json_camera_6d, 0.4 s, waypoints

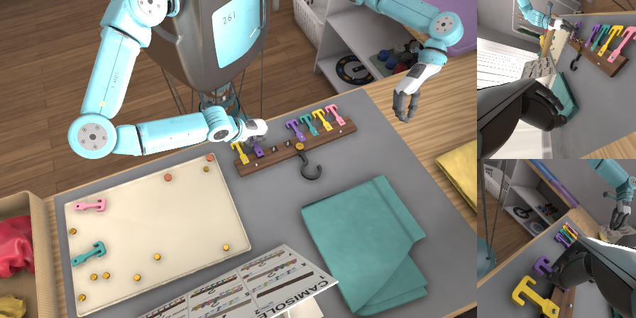R 49 -50 1002, 8 46 88, 91 -40 13, 0, tips 16 37 124, 16 56 125, 7 45 63. L 455 -118 887, 21 83 51, 86 -41 31, 10, tips 15 -34 124, 21 -59 125, 4 -59 125. Base. Camera 880, -5 -49 -87
{"right": {"position": [0.049, -0.050, 1.002], "rotation": [-0.417, -0.789, 0.451, 0.906, -0.403, 0.132], "gripper": 0.000, "thumb": [0.016, 0.037, 0.124], "index": [0.016, 0.056, 0.125], "middle": [0.007, 0.045, 0.063]}, "left": {"position": [0.455, -0.118, 0.887], "rotation": [-0.464, -0.373, 0.803, 0.859, -0.409, 0.306], "gripper": 0.010, "thumb": [0.015, -0.034, 0.124], "index": [0.021, -0.059, 0.125], "middle": [0.004, -0.059, 0.125]}, "base": [0.000, 0.000, 0.000]}

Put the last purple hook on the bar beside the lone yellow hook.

{"right": {"position": [0.049, -0.048, 1.007], "rotation": [-0.431, -0.784, 0.447, 0.899, -0.417, 0.136], "gripper": 0.000, "thumb": [0.019, 0.059, 0.115], "index": [0.020, 0.035, 0.115], "middle": [0.007, 0.045, 0.063]}, "left": {"position": [0.455, -0.118, 0.887], "rotation": [-0.464, -0.374, 0.803, 0.859, -0.410, 0.306], "gripper": 0.010, "thumb": [0.015, -0.034, 0.124], "index": [0.021, -0.059, 0.125], "middle": [0.004, -0.059, 0.125]}, "base": [0.000, 0.000, 0.000]}
